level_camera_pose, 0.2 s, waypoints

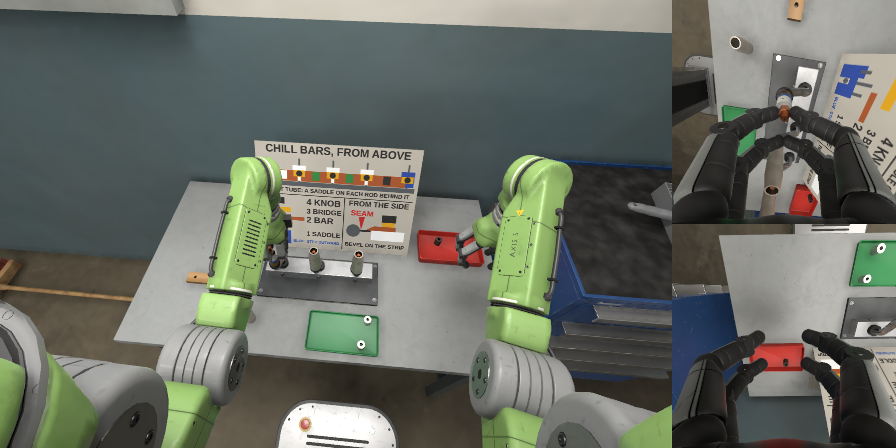R 324 623 341, 0 100 0, -100 0 8, 40, tips 18 -28 147, 18 28 147, -18 28 146, -18 -28 146. L -146 666 388, 0 100 0, -4 0 100, 9, tips 19 12 146, 18 -12 145, -18 -6 144, -18 6 143. Base. Head 5 55. Camera 1647, 0 82 57, 100 0 0
R581656335500600500400500508040t500500500i500500500m500500500r500500500 L464666347500600500496500600009t500500500i500500500m500500500r500500500 B500500500 E500500

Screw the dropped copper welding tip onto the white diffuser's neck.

R581656335499600500400499508040 L463666345500600499527501596000t500491496i501511495m500505497r500495497 E504500
